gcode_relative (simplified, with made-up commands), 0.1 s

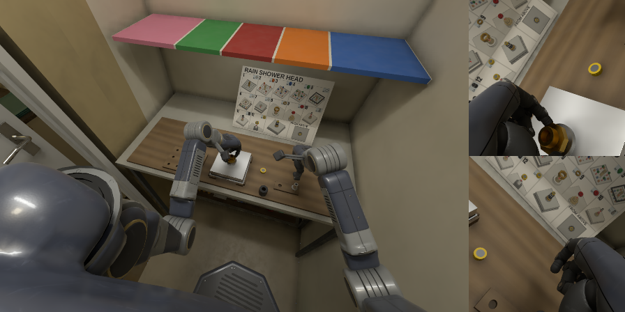R 520 -29 143, 0 -1 -100, 97 25 0, 32, tips 16 14 108, 16 79 109, 6 44 74, -10 40 66, -21 39 60. L 517 216 85, 0 0 -100, -87 49 0, 19, tips 12 -22 124, 17 -68 125, 7 -44 68, -10 -41 62, -21 -41 55. Camera 102 29 689, 56 24 -79, 39 -92 0

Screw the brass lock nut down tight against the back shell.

T1 G91 G1 X0.0 Y0.0 Z0.0 A0.0 B0.0 C0.0 S32.1
T2 G91 G1 X0.0 Y0.0 Z0.0 A0.0 B0.0 C0.0 S2.8
T2 M100 (thumb) -1.4 -1.1 0.0
T2 M100 (index) 2.0 1.2 -0.1
